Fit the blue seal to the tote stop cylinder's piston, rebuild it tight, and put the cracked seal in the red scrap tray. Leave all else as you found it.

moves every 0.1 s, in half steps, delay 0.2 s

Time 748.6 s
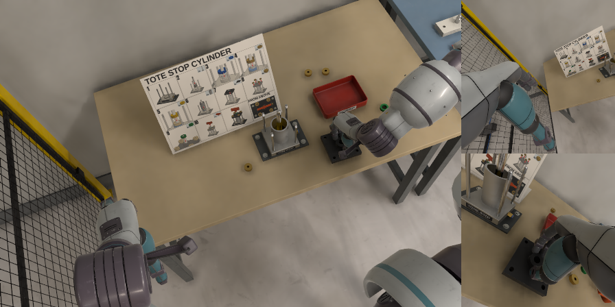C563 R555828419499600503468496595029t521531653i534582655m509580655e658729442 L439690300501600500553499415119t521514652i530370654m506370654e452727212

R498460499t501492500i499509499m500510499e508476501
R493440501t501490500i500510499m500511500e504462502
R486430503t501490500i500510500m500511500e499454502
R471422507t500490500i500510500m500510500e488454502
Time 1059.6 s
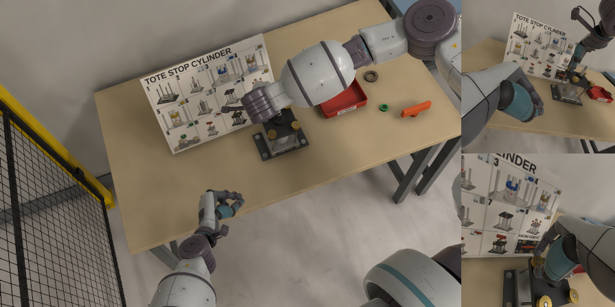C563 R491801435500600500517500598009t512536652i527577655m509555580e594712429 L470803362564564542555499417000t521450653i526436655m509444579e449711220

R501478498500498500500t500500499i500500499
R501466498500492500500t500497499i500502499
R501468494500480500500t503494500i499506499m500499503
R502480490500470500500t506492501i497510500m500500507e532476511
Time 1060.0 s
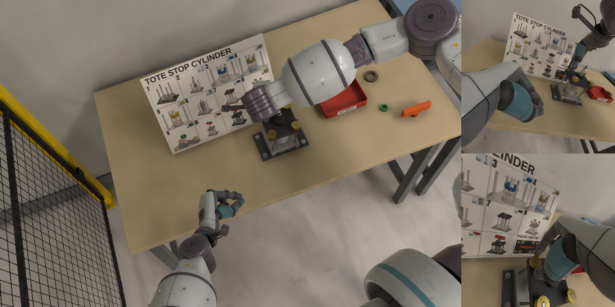C563 R491798435500600500516500599010t512535652i526577655m509555581e596710429 L470803362564564542555499417000t521450653i526436655m509444579e449711220

R505488487499466502500t507494501i496509500m500500508e536478513
R505490487499464502500t505496501m500500508
R507494483498464499500t504499500
R505496483498464499500t502500500
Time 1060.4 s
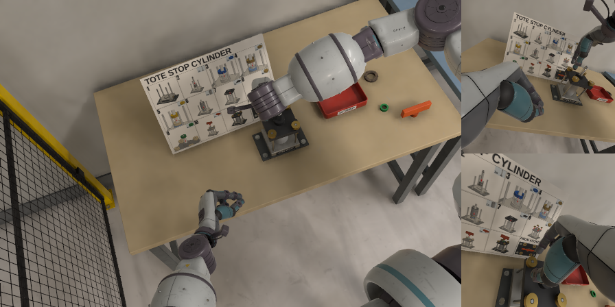C563 R492793433500600500494500600023t518527653i523588654m509554588e602705432 L470803362564564542555499417000t521450653i526436655m509444579e449711220

R505496483499464502500m500501501
R505498483499464502500m500501501e538488512
R508498482499466502500t501500500
R506498481499466502500
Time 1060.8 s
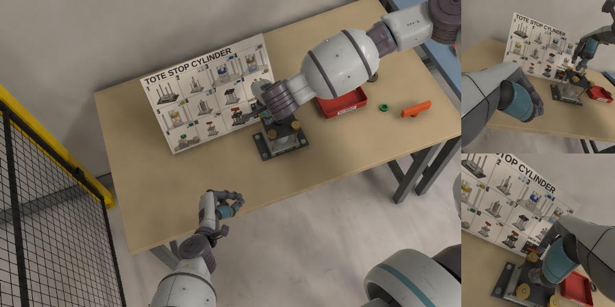C563 R493792429500600500468500595024t521527653i522589654m509554592e609704434 L470803362564564542555499417000t521450653i526436655m509444579e449711220

R506502481498464499500
R506504481498464499500
R507504483499466502500e531500509
R508504482499466502500e534494508
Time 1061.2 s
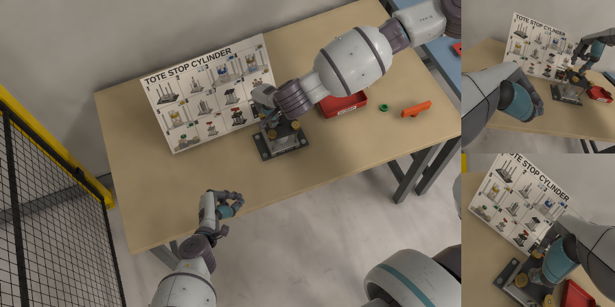C563 R495792425501600500444501583024t521527653i522589654m509555593e616704437 L470803362564564542555499417000t521450653i526436655m509444579e449711220

R508506482497464501500
R505504483497464501500
R505512483498464499500
R504508484499464502500e522502505
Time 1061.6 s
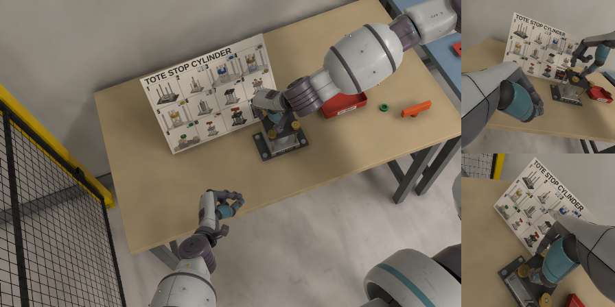C563 R496794420500600500422500563024t521527653i522589654m509555593e622704438 L470803362564564542555499417000t521450653i526436655m509444579e449711220

R504510486499466502500e520500504
R505514487497466501500e520502504
R504516491497464501500
R502518494500466500500
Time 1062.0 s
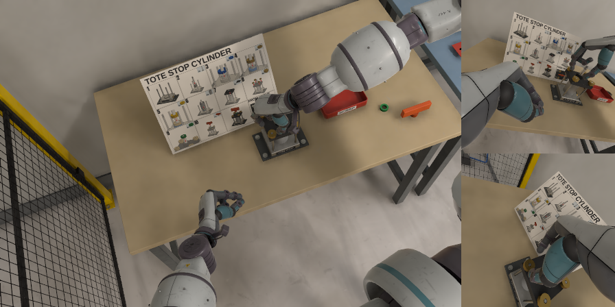C563 R497795417500600500410500543024t521527653i522589654m509555593e626704439 L470803362564564542555499417000t521450653i526436655m509444579e449711220

R501512498500480500500
hold
hold
hold
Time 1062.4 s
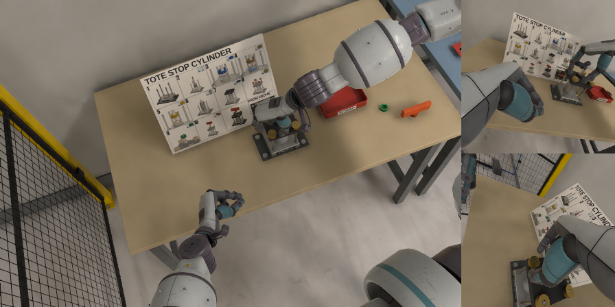C563 R497798416500600500403500525024t521527653i522589654m509555593e628705439 L470803362564564542555499417000t521450653i526436655m509444579e449711220

hold
hold
R501502498
hold
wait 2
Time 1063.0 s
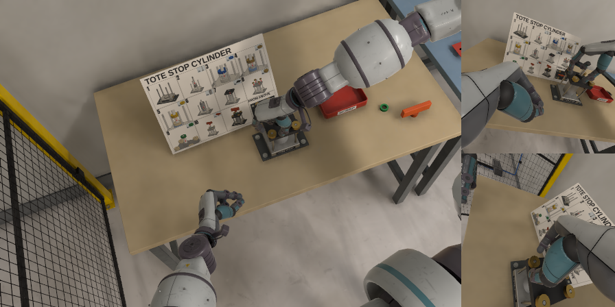C563 R498798416500600500403500525024t521527653i522589654m509555593e628705439 L470803362564564542555499417000t521450653i526436655m509444579e449711220

R501506503t500502500i500498500
R501510503t500504500i500496500
R502512501
R500508500500498500500t500503500i500496500
Rt500503500i500497500
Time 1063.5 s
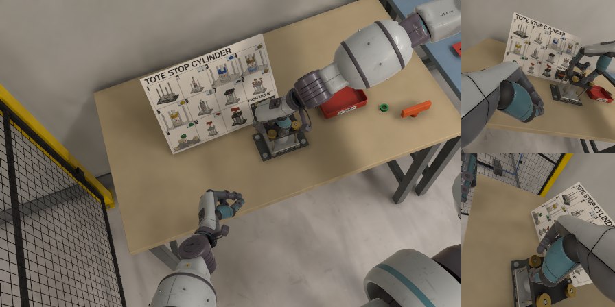C563 R498800416500600500403500525019t521530653i522586654m509555593e628706440 L470803362564564542555499417000t521450653i526436655m509444579e449711220

Ri501496500
Rt500503500
Rt500503500i501496500
Rt500503500
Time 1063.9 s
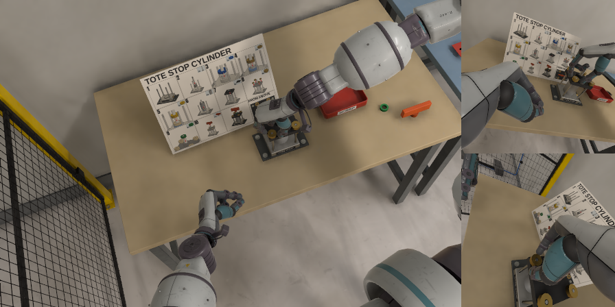C563 R498801416500600500403500524015t522533653i523582654m509555593e628706440 L470803362564564542555499417000t521450653i526436655m509444579e449711220

Rt500503500i500497500
Rt499503500i499501500
R500500500500506500500t500499500i499500500
R500502500498536499500t501510497i502489497m500500498e498538504
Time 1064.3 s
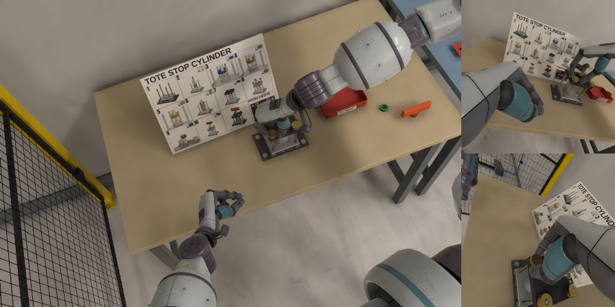C563 R498800416500600500403500524011t522536653i523580655m509555593e628706440 L470803362564564542555499417000t521450653i526436655m509444579e449711220

R500502500500566500500t502521493i504478493m500499496
R500502500501584498500t503528490i505472489
R498500499503588499500i504473490m500500496e434520487
R498500499503590499500m500500496
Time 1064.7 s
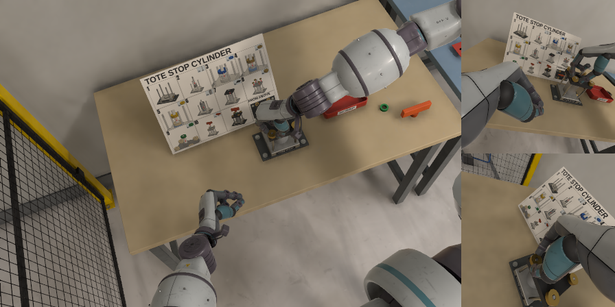C563 R498801416500600498426501567007t521538652i524578654m509554589e624714440 L470803362564564542555499417000t521450653i526436655m509444579e449711220

R498500499503586499500t505527491m500500496e418512478
R497500501503558499500m500500496
hold
Rt508528490m500500496
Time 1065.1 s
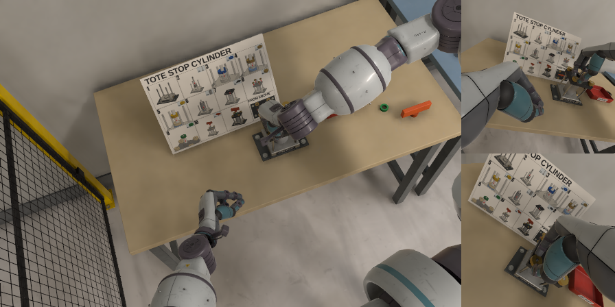C563 R498801416499600499466501594007t518538652i524577654m509554584e611717436 L470803362564564542555499417000t521450653i526436655m509444579e449711220

hold
R499500502t507523493i503479493
R499498502t502509498i501492498m500500501
Rt500499500i501500500m500500502
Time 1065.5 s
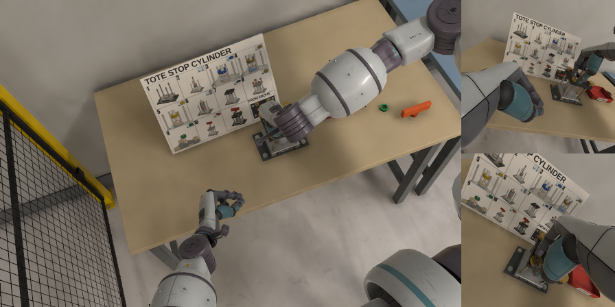C563 R498801416499600499467501595007t518538652i524577654m509554580e609717436 L470803362564564542555499417000t521450653i526436655m509444579e449711220

Ri500501500
R499498502500498500500
R500498500500468500500t501500500i499501500
R500500500500432500500t500499500i499502500e560486517
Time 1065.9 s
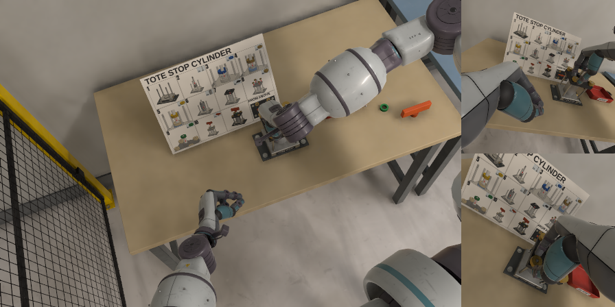C563 R498800416500600499467500594011t517535653i524579654m509554582e610717436 L470803362564564542555499417000t521450653i526436655m509444579e449711220

R502500501500414500500t501494500i499507500m500500503
R504500502499412502500t503491500i499509500m500501505e574486516
R501502503497414501500m500501505
R499500502497418501500t502497500m499501504e545468506
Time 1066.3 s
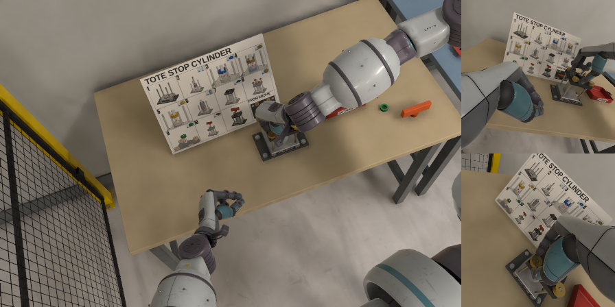C563 R498801416501600500422501562020t519529653i523585654m509554585e622714439 L470803362564564542555499417000t521450653i526436655m509444579e449711220

R500500500497442503500m499499505
R499496502497474503500i500501500m500500503e511484500
Rm500500503
Rm500500502
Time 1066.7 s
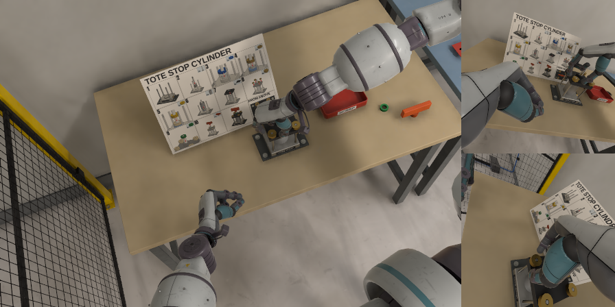C563 R498800416501600500403501525025t521526653i522589654m508554591e628709440 L470803362564564542555499417000t521450653i526436655m509444579e449711220

hold
R501502498t501503500i500497500
Rt501504500i500496500
R501502498i500496500
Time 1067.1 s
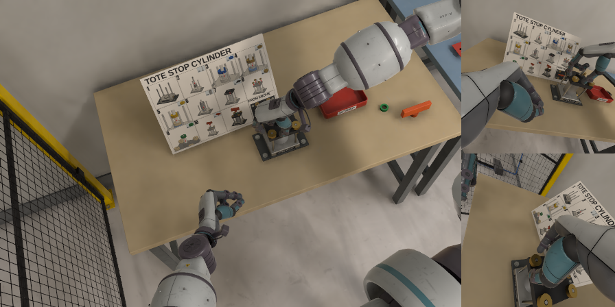C563 R498800417501600499403501525024t521527653i522589654m508554593e628709440 L470803362564564542555499417000t521450653i526436655m509444579e449711220

R501502498t500503500i500496500
Rt500503500i500496500
Ri500496500
Rt500503500i500496500
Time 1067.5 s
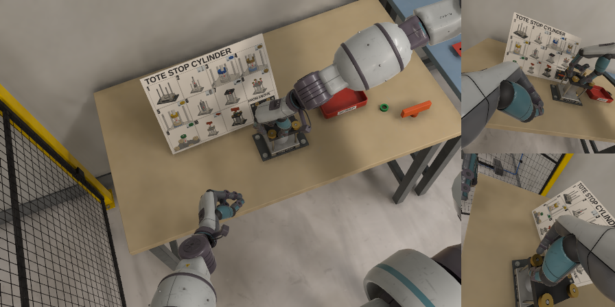C563 R498801416500600499403501525017t521531653i523583655m508554593e628709440 L470803362564564542555499417000t521450653i526436655m509444579e449711220

Ri501496500
Rt500503500i501496500
Rt500503500i500501500
Rt500503501i500501500
Rt500503501
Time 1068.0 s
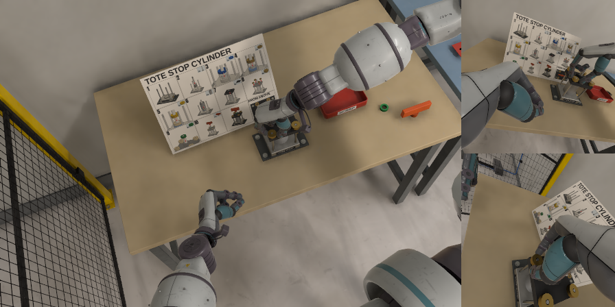C563 R498801416500600499403501525012t522535653i524580655m508554593e628709440 L470803362564564542555499417000t521450653i526436655m509444579e449711220

R500500500500522500500t500504500e503534503
R500500500500558500500t500507498i500492498m500500499
R500502500500584500500t502520494i503480494m500500496
R498498499502596501500t504530488i505468488
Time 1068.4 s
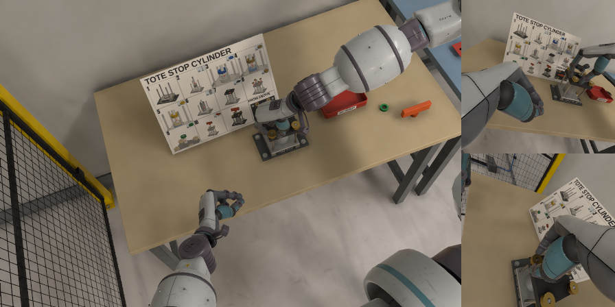C563 R498801416500600498414501550009t520538653i523581655m508554592e628714440 L470803362564564542555499417000t521450653i526436655m509444579e449711220

R498498499503580499500t506532487i506467487m500500496e435514485
R497498497503542499500t508531488i506470488m500500496
Rm500500496
R497498497503502499500t513531488m500500496
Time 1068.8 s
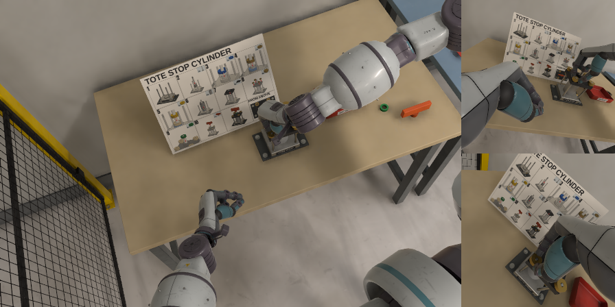C563 R498801417499600499444501583003t514542652i524575654m509555587e618718438 L470803362564564542555499417000t520449653i526437655m509444579e449711220

Rm500500496
hold
Rt508518495i503483494m500500499
R495496496t501502500i500498500m500500502
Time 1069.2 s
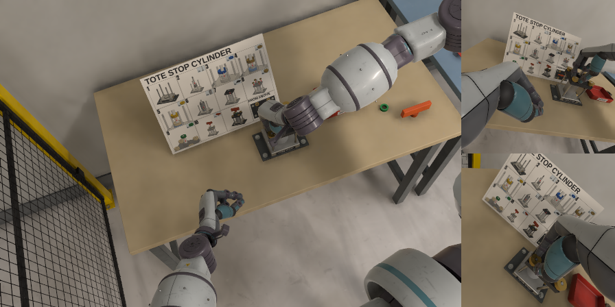C563 R498801417500600500444500583004t514541652i524576654m509555582e617718438 L470803362564564542555499417000t519450653i526436655m509444579e449711220

Rt501500500i500499500
R497496497t501500500i500499500
R497486497i500499499
R499470497t502500499i500499499
R502452501t502497499i500502499
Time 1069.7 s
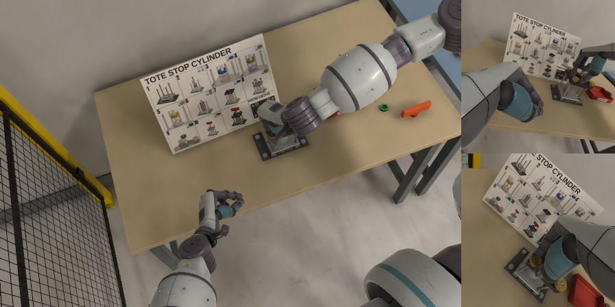C563 R498800416500600500444500583008t512538652i523579655m509555584e617718438 L470803362564564542555499417000t519450653i526436655m509444579e449711220

R509438504500502500500t504491500i499509500m500500503e514462502
R527434509t505489501i498511500m500500506e531456504
R554446516500502500500t505492502i499508501m500500506e557466509
R573480522498504499500m500499504e573484512
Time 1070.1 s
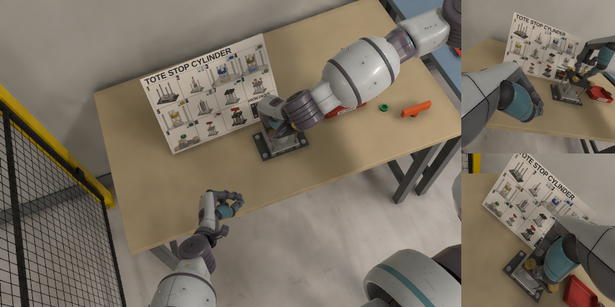C563 R499789417499600500445500583015t516533652i523584654m509554586e621710439 L470803362564564542555499417000t519450653i526436655m509444579e449711220

R575524523t502498500m500500503
R559558519t502499500
R535576510501502498500e527540507
R515560506e507530503
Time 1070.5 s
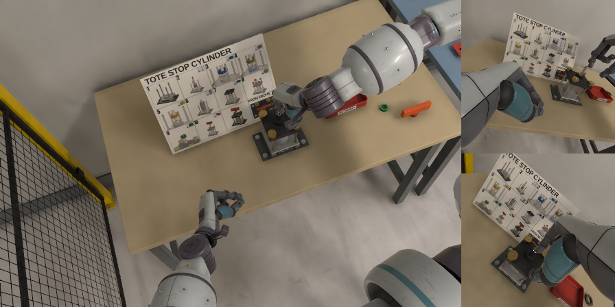C563 R515790422499600499446500584024t521527653i522590655m509554592e635712441 L470803362564564542555499417000t519450653i526436655m509444579e449711220

R504532502e499516502
Re502502501
hold
hold
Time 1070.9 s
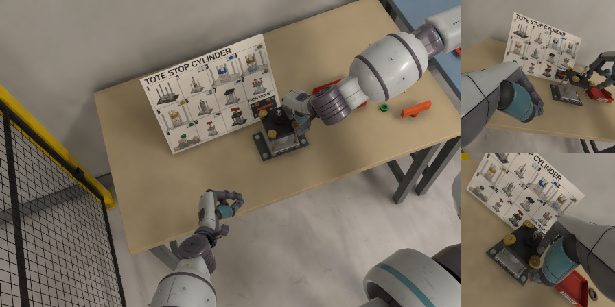C563 R517799422500600500447500585025t521526653i522590655m509554592e636716442 L470804362564564542555499417000t519450653i526436655m509444579e449711220

hold
hold
hold
hold
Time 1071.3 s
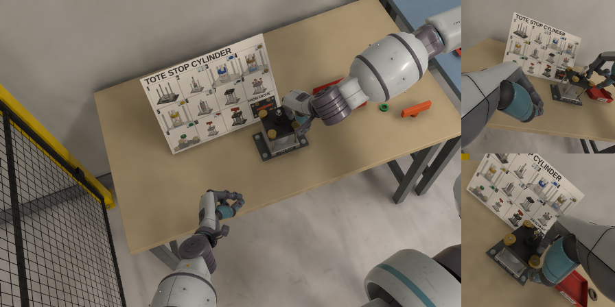C563 R517798423500600500447500585025t521526653i522590655m509554592e636716442 L470803362564564542555499417000t519450653i526436655m509444579e449711220

R498498499
hold
hold
hold
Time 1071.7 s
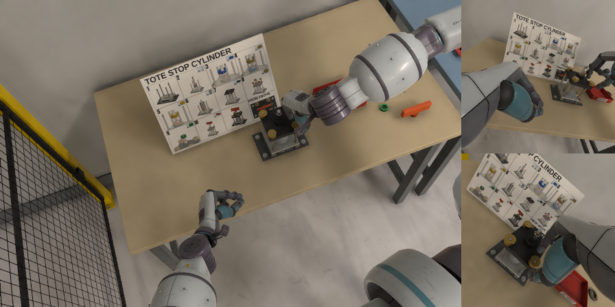C563 R517798422500600500447500585025t521526653i522590655m509554592e636716442 L470803362564564542555499417000t519450653i526436655m509444579e449711220

R501508503t500503500i500496500
R501514503t500505500i501494500
R501514503t500505500i501494500
R500510500t500504500i501494500
Rt500504500i500494500
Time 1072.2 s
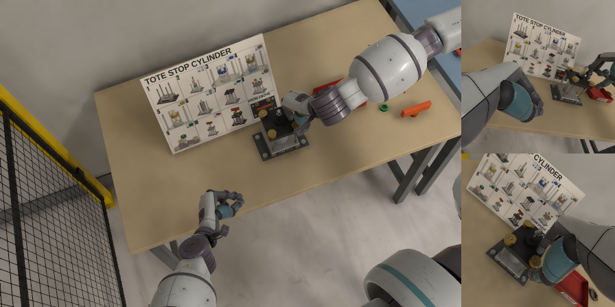C563 R517800423500600500447500585019t522530653i523585655m509554592e636717442 L470803362564564542555499417000t519450653i526436655m509444579e449711220

Rt500504500i500494500
Rt499504500i500494500
Rt499504500i500499500
Rt500505500
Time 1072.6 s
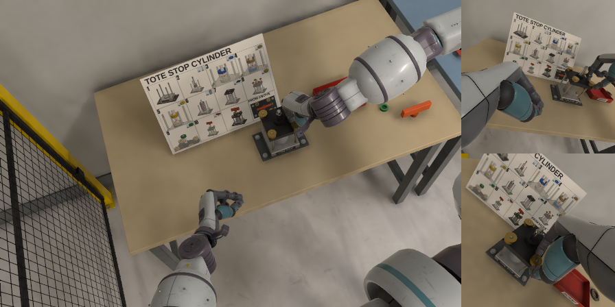C563 R517801423500600500447500585011t522535653i523578655m509554593e636718442 L470803362564564542555499417000t516447652i526440654m509444579e449711220

Rt500505499i501492498
Rt502514496i503482495m500500497
R499500502497506501500t502523492i504474491m500499496
R500500500497538501500t503524491i505475490m500500496e465504496
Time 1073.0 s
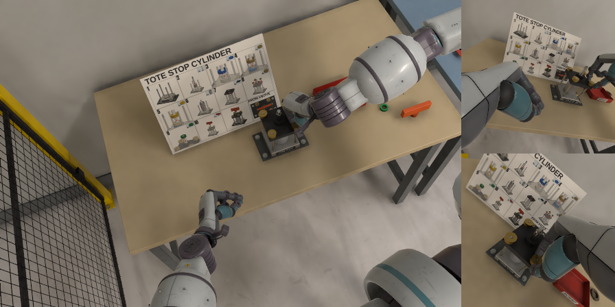C563 R517801423500600500447500585006t521538653i524576655m509554593e636718442 L470803362564564542555499417000t515446651i527442653m509444579e449711220

R498500499500570500500t502524492i504476491m500500496 Li500504498
R496500498501586498500m500500496e410518486
R496500498502590496500t506523492m500500496
R501500498500590496500m500500496e407498478
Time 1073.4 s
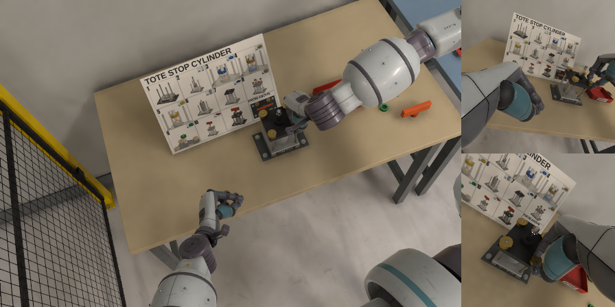C563 R517801423498600498479501598003t517540652i524573654m509554587e625721440 L470803362564564542555499417000t514444651i527445652m509444579e449711220

R503500497500584496500t514524492m500500496e410458472
R503500497502554496500t511524493i505475490m500500496e439458480
Li500501500
Rm500501498
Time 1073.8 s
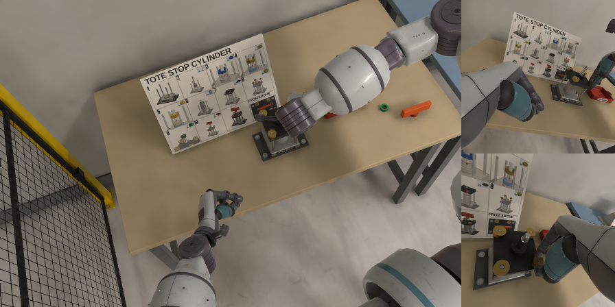C563 R516801423498600499539501592003t512539651i525571654m509554582e609716436 L470803362564564542555499417000t514443650i527446651m509444579e449711220

hold
Rt508518495 Lt507505503i498491503m500500502
R497496501t503506499i493490496e497484497 Lm500501506
R499496502t501500500i499501500m500499501e495476496 Lt508506503i498490503m500501509
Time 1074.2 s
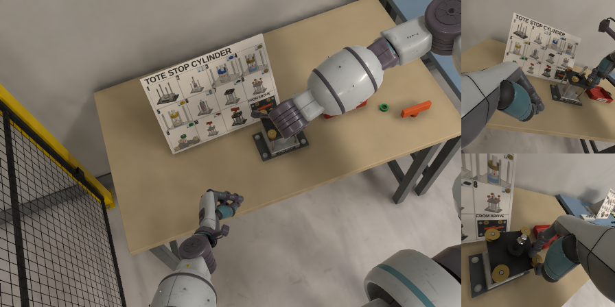C563 R517801422499600499543501590000t513542652i539566654m509555579e608716435 L470803362564564542555499417000t513443650i527446652m509444579e449711220

R503494503i500502500e495470496 Lt510495499i500501500m500501505
R504490502t504500500i502502500e497472497 Lm500500499
R504476502500498500500t504500500e503472499 Lm500500496
R501466503500492500500t506499500i496506500m500500504 Lt509506503i498490503m500500499
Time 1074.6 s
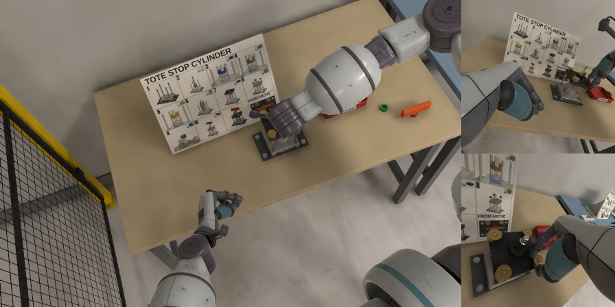C563 R517800423500600500542501591003t511538652i539569654m509554580e607711434 L470803362564564542555499417000t512443650i527445652m509445586e449711220

R498470504500480500500t507494501i490512501m500500507 Lm500500504
R497480507500470500500t506490501i491515501m500500508 Lm500500506
R498488510500466500500t504488501i492513501m500500507 Lm500500506
R496492514500464500500t502493501i493509500m500500505e532480507 Lm500500504
